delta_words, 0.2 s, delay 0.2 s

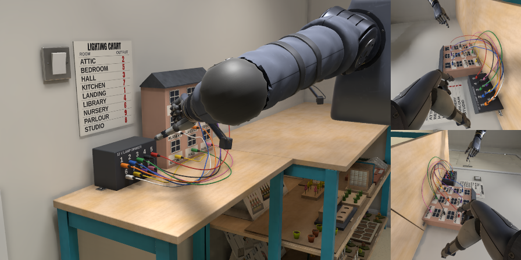R 239 223 1532, -68 54 50, -65 -14 -74, 69, tips 15 -12 123, 15 101 125, 6 44 74, -10 40 66, -21 39 60. L -69 224 1074, -74 50 45, -41 20 -89, 71, tips 15 12 123, 15 -104 124, 7 -43 74, -10 -40 66, -22 -39 60. Base. Camera 1199, 0 21 98, 100 1 0

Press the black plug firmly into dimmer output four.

R right 10 up 17 near 6 tipnear 1 cw 1 tipright 1 open 1t500500500i500504498r500500500l500500500 L right 4 up 17 near 34 tipnear 1 ccw 1 tipright 1 open 1t500500500i500498499m500500500r500500500l500500500
